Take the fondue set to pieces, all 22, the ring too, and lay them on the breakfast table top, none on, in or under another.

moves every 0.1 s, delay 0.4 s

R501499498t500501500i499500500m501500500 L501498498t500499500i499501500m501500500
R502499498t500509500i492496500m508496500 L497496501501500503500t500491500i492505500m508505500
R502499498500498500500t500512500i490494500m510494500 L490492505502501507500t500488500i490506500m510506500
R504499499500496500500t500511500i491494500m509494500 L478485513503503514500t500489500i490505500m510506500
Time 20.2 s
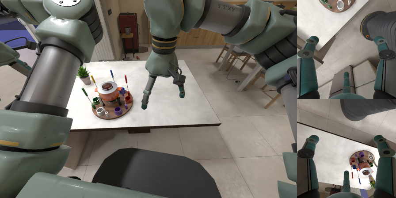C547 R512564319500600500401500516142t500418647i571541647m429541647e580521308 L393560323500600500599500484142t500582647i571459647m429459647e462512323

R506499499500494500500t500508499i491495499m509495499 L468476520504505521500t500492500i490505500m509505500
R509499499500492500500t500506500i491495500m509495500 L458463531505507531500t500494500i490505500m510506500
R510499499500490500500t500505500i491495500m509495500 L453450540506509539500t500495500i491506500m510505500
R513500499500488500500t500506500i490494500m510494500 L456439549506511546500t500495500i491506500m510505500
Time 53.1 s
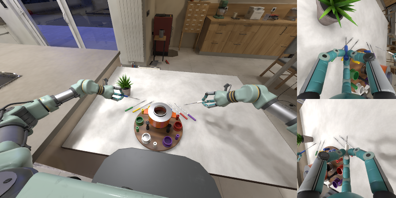C547 R595628362459573555543569441007t500489645i511506645m490506645e637579261 L452634382562565545552424538007t500510645i511494645m490494645e381583295

R513552480t500499500i501500500m499500500 L487544489t500502500
R509549485t500498501i501500500m499501500 L492536493i500500499
R506540490t500499500i499500499m501500499 L495527496t500504500i503499499m498498499
R503526494t500498500i500500499m500500499 L498517498t500513501i510495500m491494500
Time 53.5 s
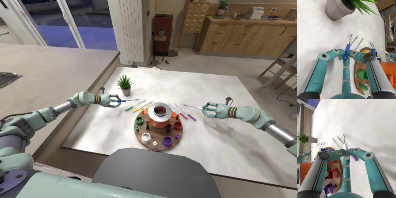C547 R599643356454561564536579450008t500489645i511507646m489506645e637589250 L446648378564561546550421536012t500512645i513492646m487493646e380590290

R501517496t500492500i505503499m495503499 L499510498
Rt500486501i510505500m490506500 L500504498t500508501i506497501m494496501
Rm490506501
Rt500494501i505503501m494503502
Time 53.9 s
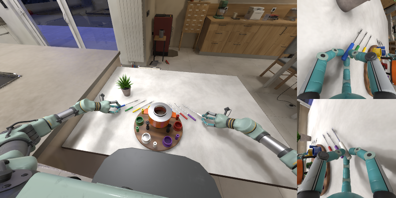C547 R602659352453561564536579450012t500487645i513508646m488507646e634597248 L444659376564561546550421536020t500517646i516491645m485491645e383596288

Rt500499500m498501501
Rt500501500
hold
hold
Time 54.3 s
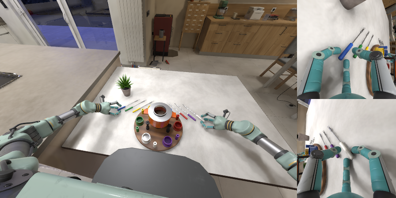C547 R602661351454561564536579450034t500475646i522512646m479512646e633598248 L444661376564561546550421536034t500525647i522488646m479487646e383597288

L500498499
L501497500
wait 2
L500499499
hold
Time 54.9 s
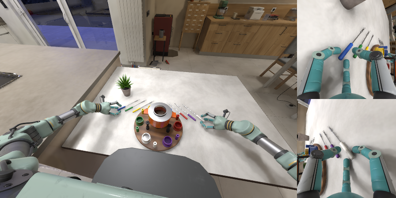C547 R602661351454561564536579450034t500475646i522513646m478513647e633598248 L444661376564562546550421536034t500525647i522488646m479487646e383597288

hold
R500489499 L500491499
R499477499 L500482499500500501500
R494462499498500498500 L500472499499501503500
R488455498495500496500t500495500i503502500m497502500 L501467499498502506500t500504500i504497500m496498500
R477452497492500494500t500487500i511506500m489506500 L502465498496502510500t500513500i511493500m488494500
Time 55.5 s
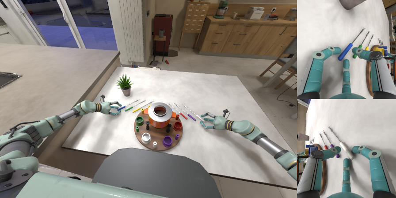C547 R602661351454561564536579450034t500475646i522513646m478513647e633598248 L444660377564562546550421536034t500525647i522488646m479487646e384597288

R469454496490500493500t500479500i518510500m482510500 L503464499494503512500t500520500i518489500m482490500
R461458495489500493500t500475500i522513500m478513500 L503465498493503514500t500525500i522487500m478487500
R459462495488500492500t500481500i517510500m483510500 L504466498493503514500t500526500i524487500m476486500
R456465494488500491500 L505467497494503514500t500524500i524486500m476486500
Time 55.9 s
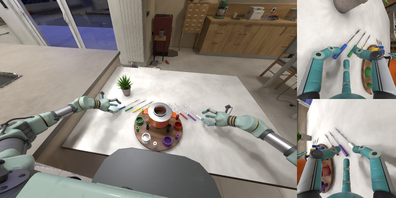C547 R600649351456565562538576448038t500472647i524514646m476513647e637591248 L444652377562565545553424537039t500527647i524486646m477486646e381591289

R454467494487500491500 L506468497494503514500t500527500i524486500m476486500
R452469494487500491500 L507469497493504513500i518489499m482490499
R451471495486500490500 L508470497493504513500t500510500i510494499
R450473494486500490500 L508472497492504513500t500505499
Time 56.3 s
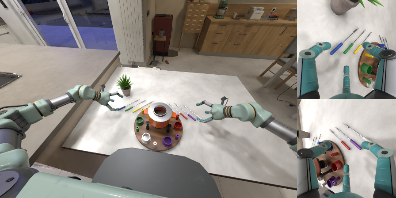C547 R585633349463578551546563437092t500445647i547527647m453527647e639580256 L445639376550579536568439541107t500562647i553470647m447469647e379578295

R449474494486500490500 L509473496493504513500m499499500
R449476493486500490500 L509475496492504513500t500501499
R448477493486500490500 L509476496493504513500
R448478493486500490500 L509478496492504514500
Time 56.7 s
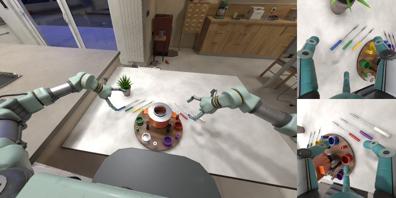C547 R568624347473589538552546428095t500444647i548528647m452527647e632574273 L447629375538588527578454542142t500581647i571459646m430460646e383571302

R448479494487500491500 L509479496492504513500
R448481494487500491500 L509481496492504513500
R447483493488500492500 L509483496492504513500
R447485492489499492500 L508485496492504512500
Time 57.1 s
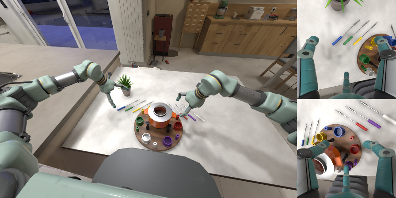C547 R553617345483595524556530422095t500444647i548528647m452527647e622568288 L450622374526595519585468541142t500582646i571459646m429459646e387566308

R450488493491499493500 L508487497493504511500
R459494494493500495500 L506490497494503509500
R470500495495500497500 L505493497495502507500
R484502496 L503495497497501505500
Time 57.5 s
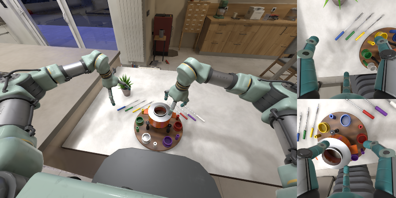C547 R532610342495600507558509419095t500444647i548528647m452527647e598557307 L453616372510599507591488539142t500582646i571459646m429459646e397556317

hold
hold
L501499499500500500500
hold
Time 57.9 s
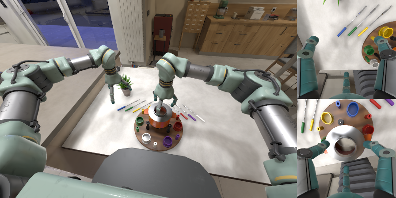C547 R520609340500600500559500419095t500444647i548528647m452527647e585554313 L454613371501600500593499537142t500582646i571459646m429459646e404552321

hold
hold
L501498498
hold
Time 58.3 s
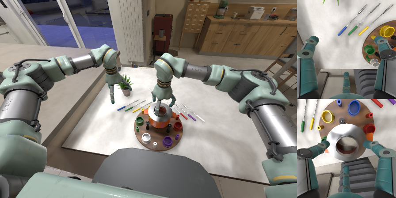C547 R519610340500600500559500419095t500444647i548528647m452527647e584554313 L454613371500600500593500536142t500582646i571459646m429459646e404552321

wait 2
R502507498
R502515498t500505500i497498500m503498500
R502522498t500506500i496497500m504498500
R501521499t500509500i493496500m507496500
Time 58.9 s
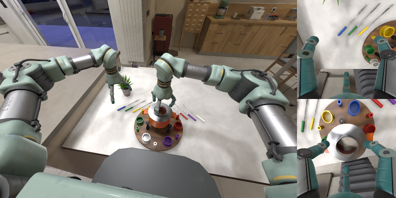C547 R520610340500600500559500419095t500444647i548528647m452527647e584554313 L454613371500600500593500536142t500582646i571459646m429459646e404552321

R501516499t500511500i490494500m510494500
R501510499t500503500i498499500m502499500
Rt500506499i492495499m508496499
Rt500513497i483491496m517491496
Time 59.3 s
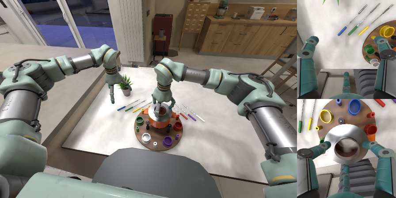C547 R520616340500600500559500419085t500450647i544525647m456525647e585558312 L454613371500600500593500536142t500582646i571459646m429459646e404552321

Rt500521495i474485492m526485492
Rt500521495i474486492m526485492
Ri475486492
R501498498
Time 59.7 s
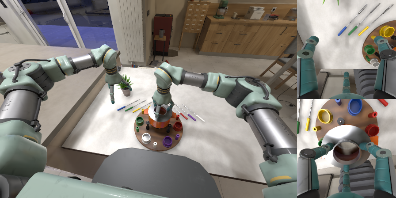C547 R520619340500600500559500419070t500457646i537521646m462522646e585560312 L454613371500600500593500536142t500582646i571459646m429459646e404552321

R501490498 L501499499
R502480498 L501500498
R509473499 L501500498
R519473499 L501500498
R537483499e530492489
R553493500e541498483
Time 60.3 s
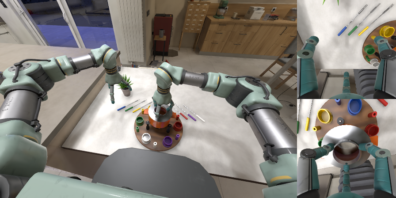C547 R520618340500600500559500419069t500458646i537521646m463521646e585560312 L454613371500600500593500536142t500582646i571459646m429459646e404552321

R564503500e547504478
R567507501
R567510500 L501499498
R566512500500500499500 L501499498
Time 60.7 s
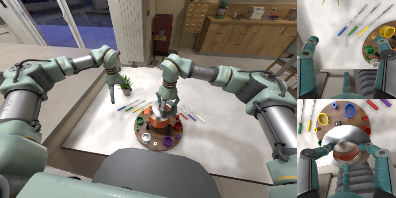C547 R531610341500600500559500419069t500458646i537521646m463521646e594554309 L454614371500600500593500536142t500582646i571459646m429459646e404552321

R565513500 L507494495
R564514500 L515488491
R564516500 L528486485
R564518500 L538487481
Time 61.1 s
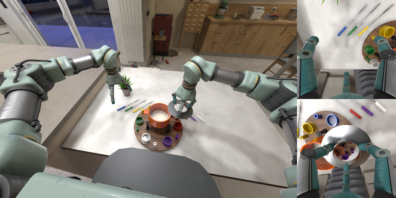C547 R554614341500600500559500419069t500458646i537521646m463522646e611556299 L454614371500600500593500536142t500582646i571459646m429459646e403552321

R564520500 L546490478
R563522500 L548492477
R562524500 L549495476
R561525500 L548496476
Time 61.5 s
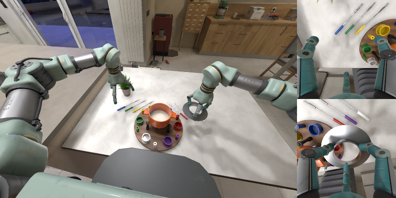C547 R576620342500600500559500419069t500458646i537521646m463522646e623557288 L462610367500600500593500536142t500582646i571459646m429459646e407551323

R559527500 L548498476
R558529500 L548498475
R555533500 L548499475
R553537500 L548500476
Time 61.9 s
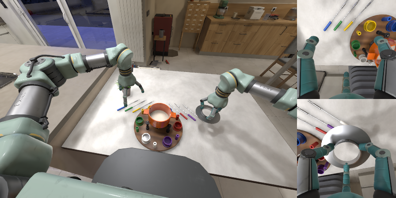C547 R595628342500600500559500419069t500458646i537521646m463522646e629560281 L477609361499600500593500536142t500582646i571459646m429459646e413550326

R546542500 L547502476
R538545500 L547503476
R524543500 L545505477
R513536499t500515497i481489495m519488495e490516507 L542507478e541513504
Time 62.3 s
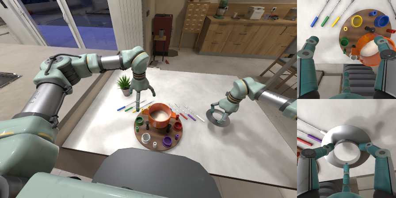C547 R616639343500600500559500419069t500458646i537521646m463522646e632564276 L494608352499600500593500536142t500582646i571459646m429459646e425551331

R504525499t500505499i493496499m507496499e490519506 L533510482
R500514499t500499500i501500500m499500500 L523511487
R498505499t500498500i502501500m498501500 L512507493
Rt500497500i503502500m498502500 L504504496
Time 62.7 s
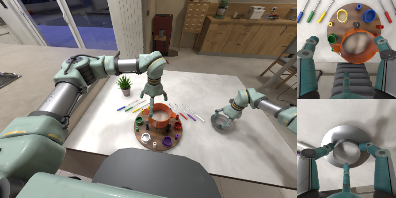C547 R629655343500600500559500419069t500458646i537521646m463522646e630572275 L510610345499600500593501536142t500582646i571459646m429459646e439552333

Rt500496500i503502500m497502500
Rt500492500i507504500m492505500
Rm491505500
Ri506503500m491505500
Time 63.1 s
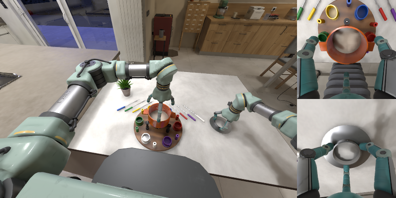C547 R630661343500600500559500419074t500455646i539523646m461523646e628577276 L519614340499600500593500536142t500582646i571459646m429459646e449556334

Ri504502500m493503500
Rm495502500
L498499499
Rm499501500
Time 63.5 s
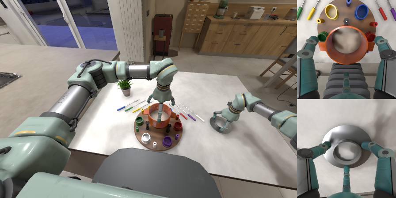C547 R630661343500600500559500419089t500448646i545526646m454527646e628577277 L519614340500600500593500536142t500582646i571459646m429459646e449556334

Ri501501501m500500501
Rm501500501
Rm501499501
Rm502499500
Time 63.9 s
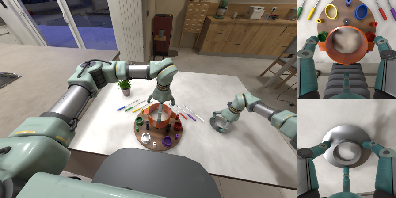C547 R630661343500600500559500419093t500447646i547527646m450528646e628577277 L519614341500600500593500536142t500582646i571459646m429459646e449556334

L499503499
Rm503498500 L499511500
Ri500501500 L499519500
Ri499500500m503498500 L499523500
L499520499
Rm503498500 L499514499
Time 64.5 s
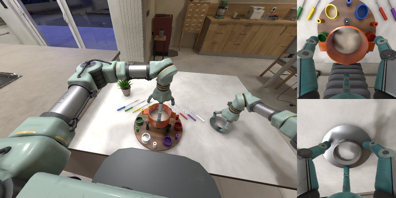C547 R630661343500600500559500419092t500447646i547527647m452528647e628577277 L519615341500600500593500536142t500582646i571459646m429459646e449557334

L499507499t500490500i492505500m507504500
L499503499t500487500i489506500m511506500
Rm502499500 Lt500489500i490506500m510506500
Lt500500501i498501501m503502501
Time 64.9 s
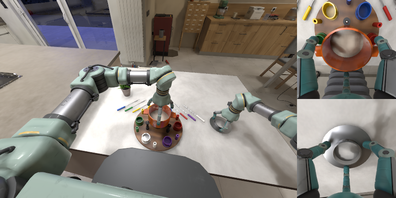C547 R630661343500600500559500419091t500447646i547527647m453527646e628577277 L519623341500600500593500536142t500582646i571459646m429459646e449562334

Lt500490504i484509505m517510505
Ri499500500 Lt500477504i469518504m532519504
Lt500471503i463522502m538523502
Ri498500500
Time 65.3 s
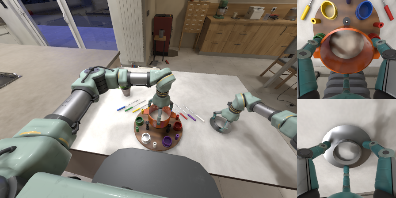C547 R630661343500600500559500419090t500447646i547527647m454526646e628577277 L519624341500600500593500536132t500573646i563463646m436462646e449563334

R499494498m501500501 L499495500
R499484498 L499485499
R493473499 L496475499i464520501
R482466499500499500500i500499500m499500500 L490467498
R468466497500498500500t500492500i508504500m492504499 L475468496
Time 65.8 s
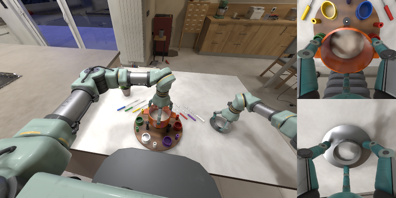C547 R630661343500600500559500419089t500447646i546527647m455526647e628577277 L519624341500600500593500536128t500572648i562465648m437463648e449563334

R455469497500497500500t500483500i515508500m485509499 L458478495
R448474497500497500500t500476500i521512500m479512500 L443490494e447501494
R444478498500497500500t500480500i519511499m481511499 L436500494e441506490
R443481498500496500500m488507499 L434505494e440507486
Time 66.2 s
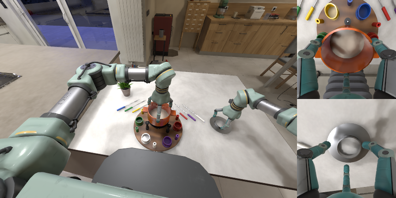C547 R626653343500600500559500419089t500447646i545527647m455526647e630573275 L517617340500600500593500536128t500573648i561465648m437464648e447559333

R443483498500496500500t500495500 L434507493e440503482
R443484497500496501500i501500500m499501500 L435509492
R443484497500496501500 L436510492
R442485497500495501500 L436511493
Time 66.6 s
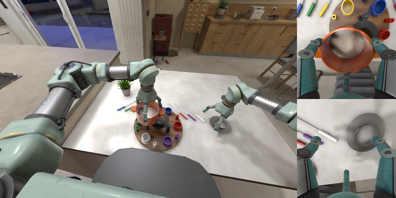C547 R609644343500600501562500422141t500421647i568540647m432539647e631568276 L498614339500600500593500536128t500573648i561465648m437464648e431557332

R442486498500495500500 L436512493m537523501
R443487498500495500500 L435514493
R443489498500496500500 L436515493
R443490497499496500500 L437516494
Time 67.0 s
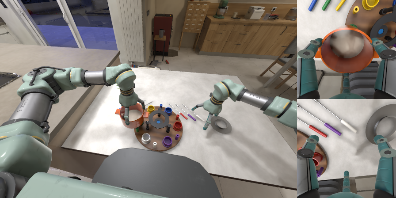C547 R589639342500600501566500425142t500418647i571541646m429541646e627567281 L476618337500600500593500536128t500573648i561465648m437464648e409558324

R443490497500496500500 L438517493
R443490497500495500500 L439518493i466521500m537524501
R443491497500495501500 L439520493
R443492497500496501500 L442522493
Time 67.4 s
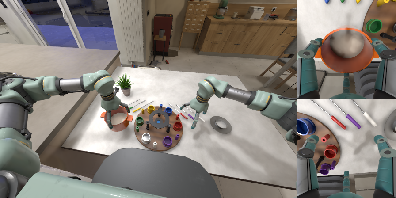C547 R567634342500600500571500429142t500418647i571541646m429541646e618566293 L451625335500600500593500536128t500573648i561465649m437464648e386560307

R443493497500496501500 L444526493
R444495498 L454527494
R445497498500497500500 L468527496
R451500497500497500500e457507517 L484524498t500486502i483510502m518512503
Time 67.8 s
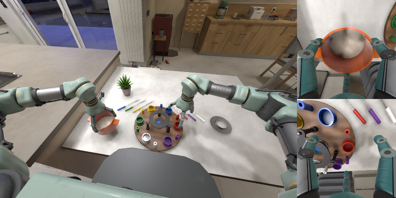C547 R546631341500600500575500433142t500418647i571541646m429541646e605565302 L429634333500600500593500536128t500573648i561465648m437464648e373561291

R462503497 L495517498t500501500i499500500m500501500
R476505498 L500509499t500502500i501499500m499499500
R489503498 Lt500502500i502499500m498499500
Lt500503500i503499501m498499501
